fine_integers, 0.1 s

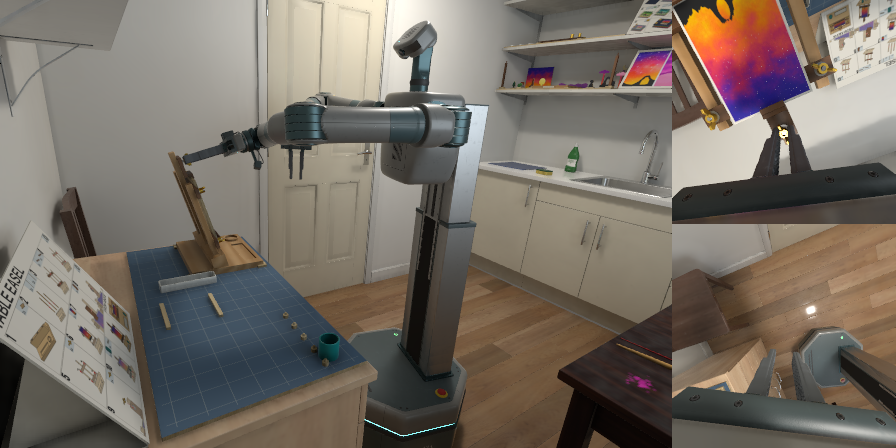R 394 -379 1016, 0 0 -100, -97 26 0, 30. L 802 -20 1140, 94 22 -27, -15 96 25, 14. Base. Camera 721 1193 1324, -30 -90 -31, -95 30 5
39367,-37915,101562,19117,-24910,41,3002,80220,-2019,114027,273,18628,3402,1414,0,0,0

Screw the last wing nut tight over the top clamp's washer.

39390,-37919,101547,19108,-24898,31,3002,80350,-2035,114014,2323,18696,4877,0,-15,-2,-3
